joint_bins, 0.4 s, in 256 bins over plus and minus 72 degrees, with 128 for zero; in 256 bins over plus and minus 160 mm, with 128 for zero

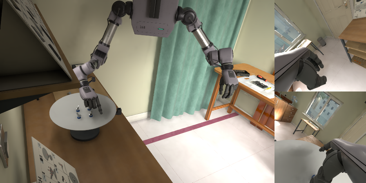R joints 10 20 94 56 -62 -43, 555 -280 180, 23 20 -95, 73 61 30, 71, tips 18 -13 123, 26 102 125, 5 44 74, -11 40 66, -27 38 59. L joints -1 43 124 27 -82 33, 461 420 308, 0 0 -100, -98 -20 0, 23, tips 15 -28 124, 22 -66 125, 5 -65 125, -11 -40 66, -27 -38 60. Torso joints 630. Base. Camera 1473 -64 857, -87 1 -50, -5 99 9

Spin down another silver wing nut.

120 138 133 137 132 128 188 127 129 128 128 128 128 128 128 128 128 128 128 128 128 128 128 129 128 128 128 128 61 128 128 128 128 128 128 128 128 128 128 128 128 128 128 128 128 128 128 128
